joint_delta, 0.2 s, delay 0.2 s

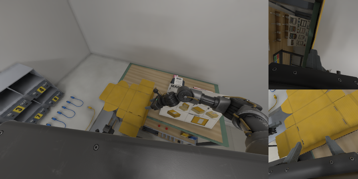R joints 52 36 -84 109 -44 -25 80, 434 -73 129, 15 54 -82, 88 -46 -14, 74. L joints 1 28 -99 74 82 3 -46, 312 199 22, 96 -27 -12, 11 -3 99, 0. Torso joints 904. Base. Head 7 56. Camera 120 9 788, 55 7 -83, 12 -99 0

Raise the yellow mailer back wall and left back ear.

R524485483472506518358506 L441390647249497664637500 T499 E500500
